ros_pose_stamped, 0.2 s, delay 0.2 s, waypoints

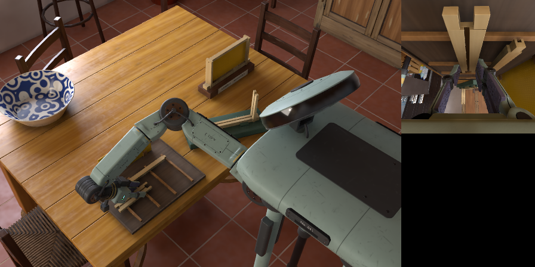R 611 220 40, -2 -71 -71, 100 -2 0, 33. Camera -221 766 1406, 47 -49 -74, -72 -70 1
pose: {position: {x: 0.6106, y: 0.2198, z: 0.0398}, orientation: {x: 0.660, y: 0.647, z: -0.273, w: 0.267}}
gripper: {position: 0.0333}

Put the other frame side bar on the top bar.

pose: {position: {x: 0.6102, y: 0.2195, z: 0.0418}, orientation: {x: 0.663, y: 0.643, z: -0.276, w: 0.266}}
gripper: {position: 0.0000}
